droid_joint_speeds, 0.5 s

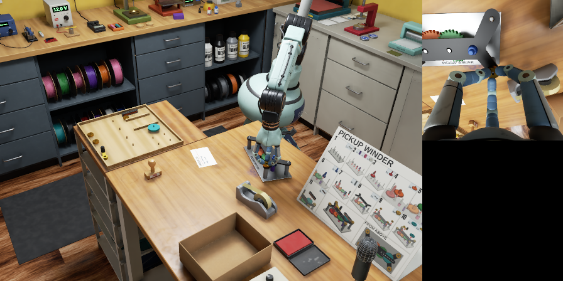R joints 78 48 71 11 59 -5, 112 -614 890, 0 -1 -100, 20 -98 1, 12, tips 0 -12 143, 15 6 145, -13 6 145. Torso joints 233. Base. Camera 527 -1807 1824, -40 73 -56, 88 48 1

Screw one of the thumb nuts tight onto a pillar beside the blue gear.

[0.00, 0.00, 0.01, 0.01, -0.02, 0.78, 1.00, 0.000, 0.000, 0.000, 0.000, 0.000, 0.000, 0.000, 0.000, 0.000, 0.000, 0.000, 0.000, 0.000]
